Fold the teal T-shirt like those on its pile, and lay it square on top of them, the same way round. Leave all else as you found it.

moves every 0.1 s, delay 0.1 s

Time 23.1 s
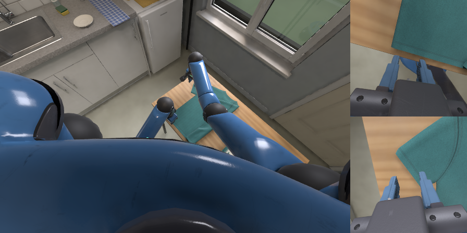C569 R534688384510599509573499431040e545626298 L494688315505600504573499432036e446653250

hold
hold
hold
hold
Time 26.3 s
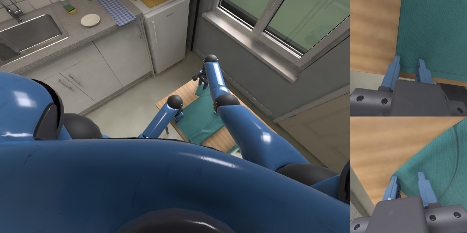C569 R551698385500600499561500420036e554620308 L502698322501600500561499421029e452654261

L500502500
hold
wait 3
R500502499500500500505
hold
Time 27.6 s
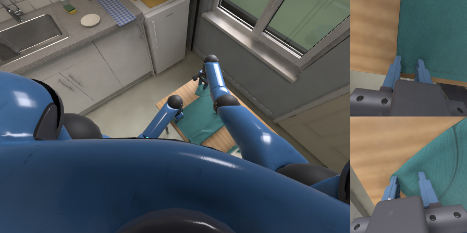C569 R551698385500600500560500420038e554620308 L502698322501600500561500421029e452654261

hold
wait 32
R500502499500499500495 L500502500500500500496
R500502498 L500502499
R501503498499500499490 L501502498500500501492
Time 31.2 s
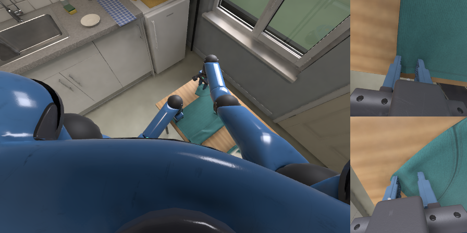C569 R551698385500600500561500421035e554621307 L502698322501600500561500421029e452654261

R502503497 L502502497
R502503497500500500490 L502502498500500500490
R502503497500500500495 L501502498
R502502496499500500493 L501502498500500500496
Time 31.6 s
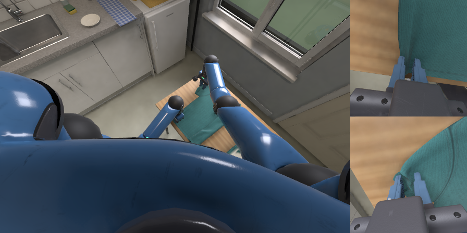C569 R551698384500600500561500421023e554622307 L503698321500600500561500421017e452654261

R502503496 L501502498
R502503497500500500495 L501501498500500500497
R502502496 L502501497
R502502496500500500497 L502502497500500500497
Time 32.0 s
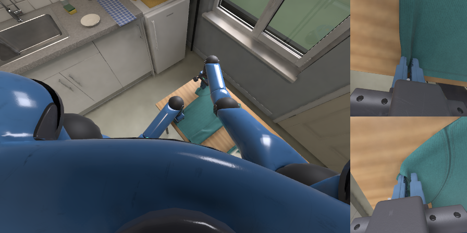C569 R552698383500600500561500420011e554623305 L503698320500600500561500421010e451654261

R502502496 L502502497
R502503496499500500495
R502502496 L501502498
R502502497 L501502498
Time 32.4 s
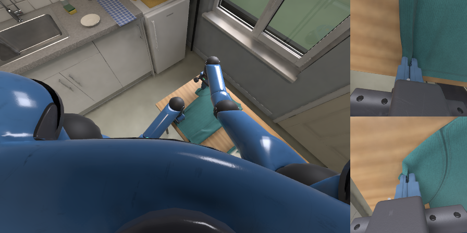C569 R553698382500600500561500420004e555625304 L504698319500600500561500421005e451654260

hold
R501502498
hold
hold
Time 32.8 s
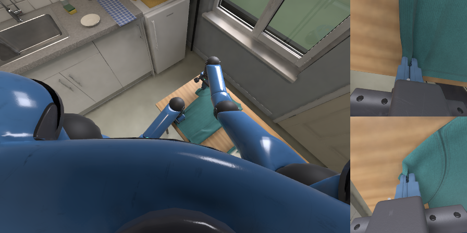C569 R553698381500600500561500420003e555626303 L504698319500600500561500421005e451654260

hold
hold
R502497498501500500500 L500499499500500501500
R503492497503500501500 L500497498501500501500
R504488495504500501500 L501495498503500501500
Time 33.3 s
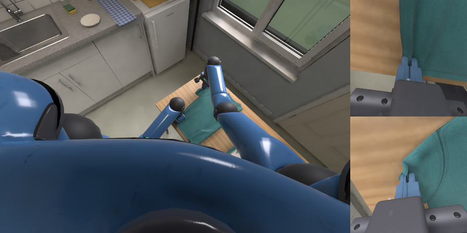C569 R554697381500600501561501420003e555627302 L504698319500600501561501421005e451654260

R505485494504500501500 L501493498503500502500
R506483493505500501500 L501491498503500502500
R506483491505500502500 L502491498504500502500
R507484489505500502500 L502492497504500502500
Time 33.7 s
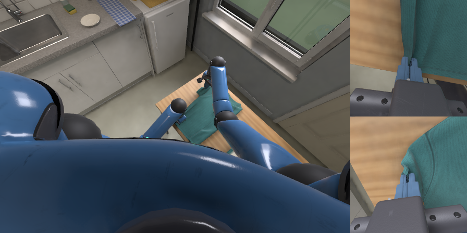C569 R556690378498600508561508421003e556633295 L504694318497600505561506421005e451654260

R509484488506500502500 L503492497504500502500
R510484485506500502500 L503492496504500502500
R512484482506501502500 L503492495504501502500
R514486481507501502500 L503493494504500503500
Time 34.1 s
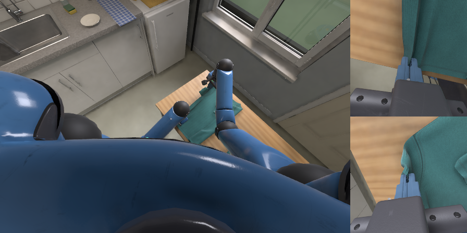C569 R560683372495598517560517422003e558640285 L505691316494599512561513422005e450654259

R516489480507500502500 L504494494505500503500
R518492479507500503500 L504495495505500502500
R518495479506501504500 L504496495504500503500
R518498479506501504500 L504497494504500503500
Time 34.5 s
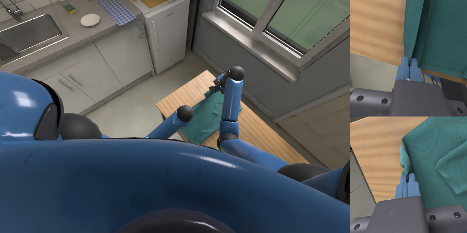C569 R567678363491596528559528424003e561646273 L507688314490598519560521423005e450654259

R517500479506500504500 L505499494504500503500
R516503479505500504500 L504501495504500503500
R515506479505500504500 L504502495504500503500
R514509481505500504500 L503503495504500503500
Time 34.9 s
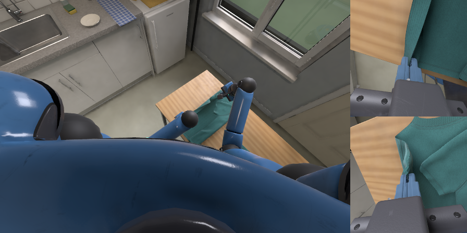C569 R575679354485592536556538426003e563650261 L509688312486596525559529424005e450654260

R513511483505500504500 L503504495504500503500
R511512486505500504500 L503504496503500503500
R510512488505500504500 L503504497503500503500
R509513489505500503500 L502505497503500503500
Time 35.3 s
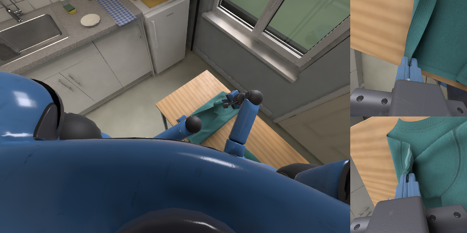C569 R580683347480588543554547430003e562652251 L510690310481593530557535426005e450654260

R508514490505500503500 L502505498503500502500
R506513492504500503500 L501505498503500502500
R505512494503500503500 L500505498503500502500
R504511495503501502500 L500504499502500502500
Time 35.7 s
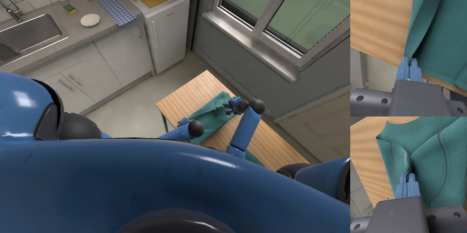C569 R583689343476584548551553433003e561653245 L511692309478591535556541428005e451654260

R502509497503501502500 L500503500502500502500
R501505498502500501500 L501502500
hold
R500500500
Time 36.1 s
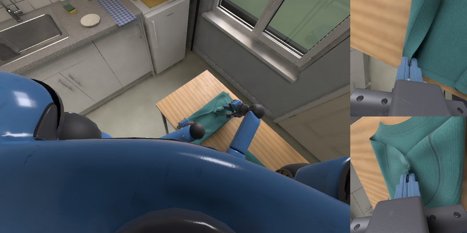C569 R584693341474582551550557435003e560654243 L511694309476590537555544429005e451654260

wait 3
R500499501 L499500500
R499499501
L499499500
hold
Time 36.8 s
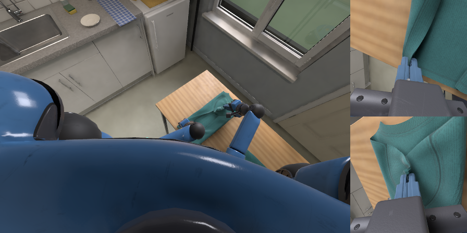C569 R584693342474582551550557435003e560653243 L511694309476590537555544429005e451654260

hold
hold
hold
R500500500500500500515 L500500500500500500507
R500500500500500500509
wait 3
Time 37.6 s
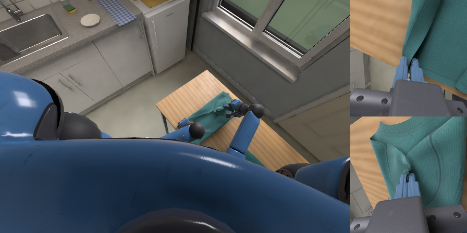C569 R584693342474582551550557434011e560653243 L511693309476590537555544429012e451654260

hold
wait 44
R500499500500500500506 L500500499500500500506
R501500499495500498500 L501501498497500498500
R502501497490499495512 L502501497493500496512
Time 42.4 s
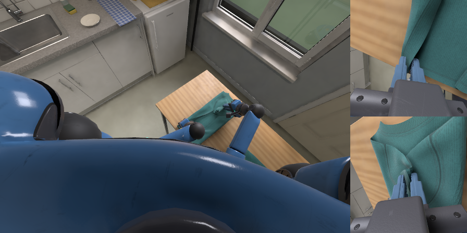C569 R584693342474583550550556434012e560653243 L511694308476590536555543429012e451654260

R503501496488499493500 L503501496491500495500
R504501495487499492508 L503501495491500495506
R504501495487499492500 L504501495491499495500
R504502494487499493503 L504501495492499495500
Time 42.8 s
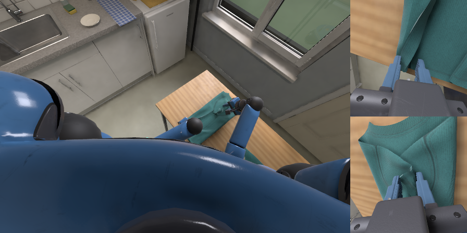C569 R586693340483593534556537426030e562653248 L512694306483596524558529424030e451654260

R505502494488499494500 L505500494493500495500
R505502493490499496504 L505500494493500495504
R505501492491499496500 L505501494494500496500
R505501491491500496503 L505502494494500496500
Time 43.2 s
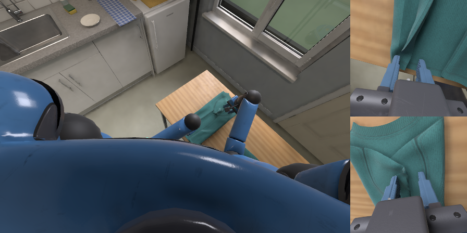C569 R588694337490598518560520422037e563652254 L515694304490599513560516422034e451654260

R505501491491500496500 L505501493494500495500
R506500490491499496500 L505500492494500495500
R508500488493499497500 L506501492496500497500
R509500487496500498500 L507501491497500498505
